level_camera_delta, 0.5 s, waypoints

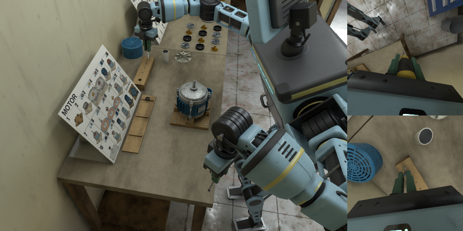R -134 822 1226, 0 100 0, 87 0 -50, 8. L 133 670 388, 0 100 0, -71 0 -71, 29. Base. Camera 927, 0 74 67, 100 -1 0

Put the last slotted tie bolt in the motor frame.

R501467500500500500492 L500500500500500500471 B500500500
